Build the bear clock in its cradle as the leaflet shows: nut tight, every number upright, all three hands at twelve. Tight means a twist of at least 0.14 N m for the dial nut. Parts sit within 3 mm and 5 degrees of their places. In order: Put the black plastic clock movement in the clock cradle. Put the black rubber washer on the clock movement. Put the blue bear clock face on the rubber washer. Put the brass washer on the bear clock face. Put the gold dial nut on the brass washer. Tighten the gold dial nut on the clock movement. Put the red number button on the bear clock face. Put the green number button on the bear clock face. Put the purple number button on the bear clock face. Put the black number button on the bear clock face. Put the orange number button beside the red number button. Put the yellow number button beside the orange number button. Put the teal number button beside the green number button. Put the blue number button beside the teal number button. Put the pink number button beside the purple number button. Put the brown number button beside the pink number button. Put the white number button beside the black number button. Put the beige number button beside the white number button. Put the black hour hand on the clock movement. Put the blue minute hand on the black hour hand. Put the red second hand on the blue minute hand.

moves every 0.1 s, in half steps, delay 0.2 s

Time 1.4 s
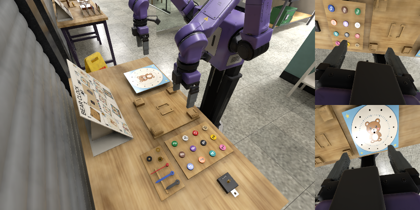C546 R474599456500600499463501593094e502530533 L517600359501600501461499592094e579511408

L507498499 B506500489
R507496496 L509498498
hold
hold
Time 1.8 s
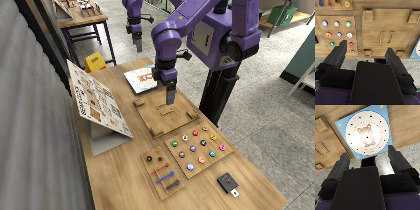C546 R468600462500600499470501595094e501530538 L504600363501600501468499595094e566511408

hold
hold
hold
hold
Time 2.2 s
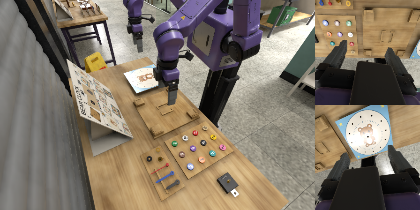C546 R469599461500600499470501595094e501530538 L505600363500600501467499595094e567511408

hold
R500500500
hold
hold
hold
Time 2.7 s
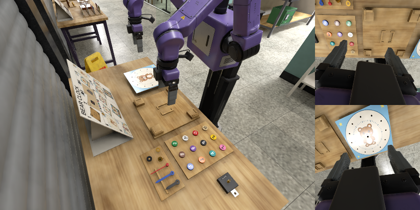C546 R469599461500600499470501595094e501530538 L505600363500600501468499595094e567511408

L517512480500498500484
L536528459
L559546433500496500500
L572558419500494500500
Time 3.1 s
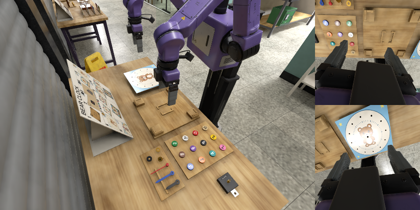C546 R469599462500600499470501595094e501530538 L507601361500600501467499594079e567511407

L581564411500492500500
L584566411500492500500
L586564410500494500500
L587564408499494498500
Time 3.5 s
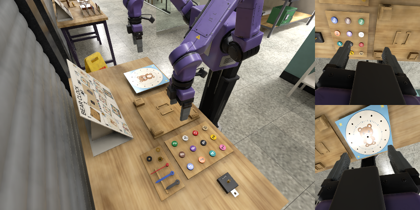C546 R469599461500600499470501595094e501530538 L519611348500600502464498593078e569512399

L586564407497494500500
L585566405497492500500
L585566405497492500500
L586564407499492498500
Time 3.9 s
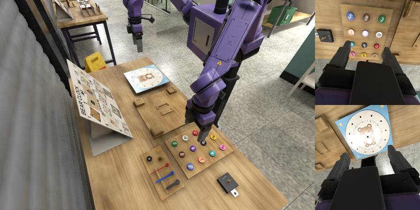C546 R469599462500600499470501595094e501530538 L533622332500600502460498592078e571515387

L583564407500492500500
L580562406
L579564408498494501500
L577564412497494500500
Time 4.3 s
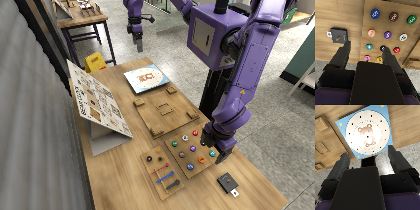C546 R469599462500600499470501595094e501530538 L547633316500600502456498590078e574522374

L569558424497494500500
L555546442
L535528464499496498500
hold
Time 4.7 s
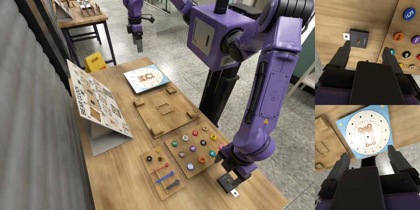C546 R469599461500600499470501595094e501530538 L560644302500600502453498588078e579531361

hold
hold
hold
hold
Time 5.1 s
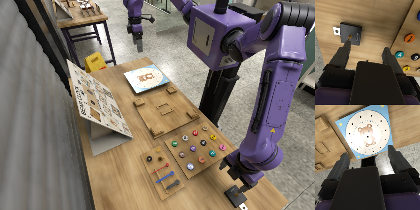C546 R469599462500600499470501595094e501530538 L563646299500600502452499588078e580535358

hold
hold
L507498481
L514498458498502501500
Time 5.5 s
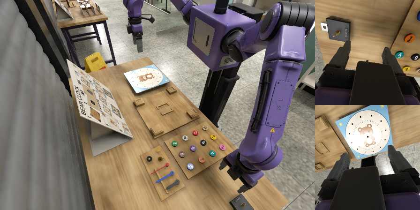C546 R469599461500600499470501595094e501530538 L563646299500600502452499588078e580535358

L526498427
L533500410
L533500413
L526500430
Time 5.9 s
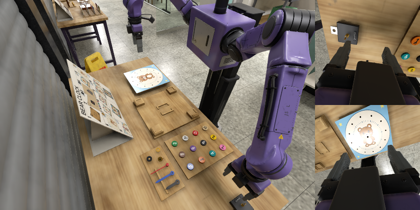C546 R469599462500600499470501595094e501530538 L565646293500600501453499588078e582538355

L516498457
hold
hold
hold
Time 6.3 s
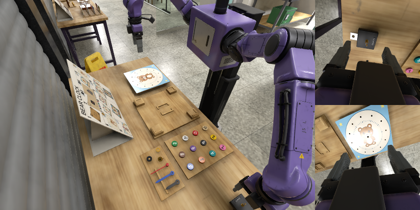C546 R469599461500600499470501595094e501530538 L570646280500600501453499588078e585547350

hold
L500516500
L497532500
L496546501
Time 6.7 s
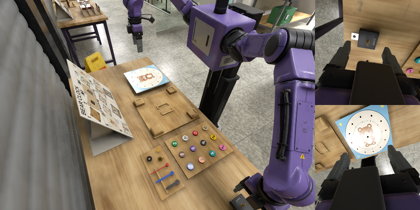C546 R469599462500600499470501595094e501530538 L570646280500600501453499588078e585547349

L496550501500502500500
L498548501
L498540501
L500526500
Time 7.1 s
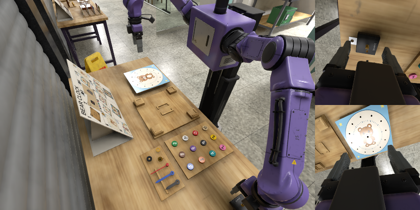C546 R469599461500600499470501595094e501530538 L570654280500600501453499588078e584551348

hold
hold
hold
L500498500500500500474
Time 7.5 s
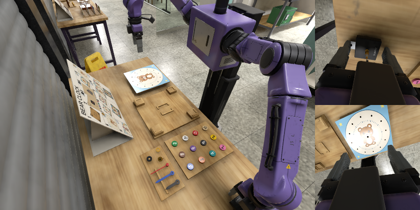C546 R469599461500600499470501595094e501530538 L570658280500600501454499589078e584554346

hold
hold
L498500501500500500494
L498496501
L498474501
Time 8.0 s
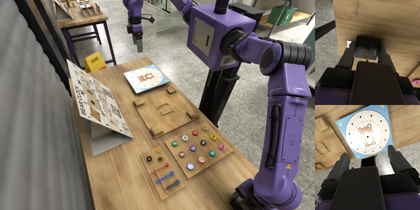C546 R469599461500600499470501595094e501530538 L570658280500600501454499589055e584555346

L498446501
L495424512500502500500
L487416530500506500500
L470430560500520500500
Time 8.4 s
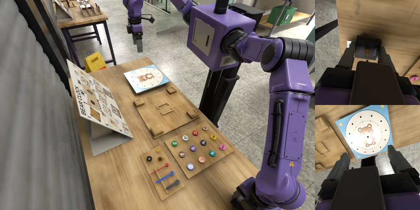C546 R469599461500600499470501595094e501530538 L569654280500600501454499589055e584552347

L453452586502532499500
L440474608502544499500
L435486617502548499500
L435494620502550499500
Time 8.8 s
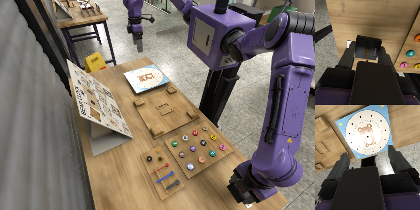C546 R469599462500600499470501595094e501530538 L564642290500600500465500594055e584539354

L436500622502548499500
L437504623502548499500
L433506624501548502500
L433504624501550502500
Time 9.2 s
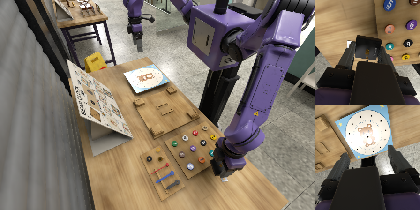C546 R469599462500600499470501595094e501530538 L553641310501600500493500600055e581529363

L432502623501550502500
L433500621502550499500
L435500620502548499500
L435500620502548499500
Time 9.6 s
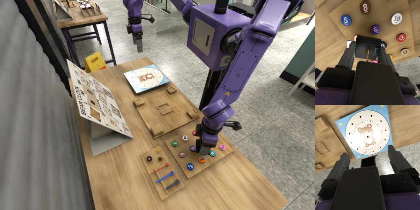C546 R469599462500600499470501595094e501530538 L541642331501600500522500598055e577523371

L432498620501548502500
L435496620501548502500
L436496622501548502500
L439498622501548502500
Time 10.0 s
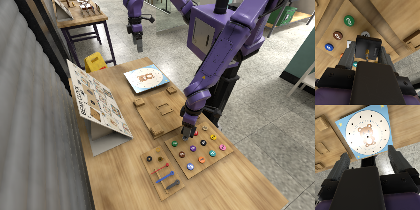C546 R469599462500600499470501595094e501530538 L530641351501600500549500587055e571519378

L436500622503548500500
L433502621503548500500
L433504621502548499500e451504545
L438514615501544502500e446512544
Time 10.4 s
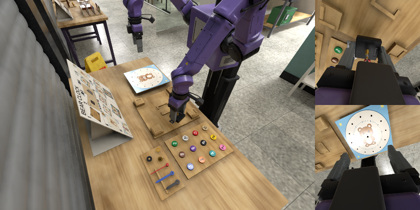C546 R469599462500600499470501595094e501530538 L519641371501600500571499570055e566518386

L444526604501538502500
L461542577501524502500
L475550548
L488540523
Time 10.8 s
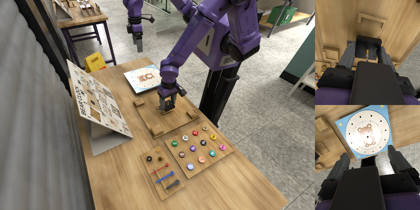C546 R469599462500600499470501595094e501530538 L509644390502600499587499550055e557519394

hold
hold
L500500500
hold
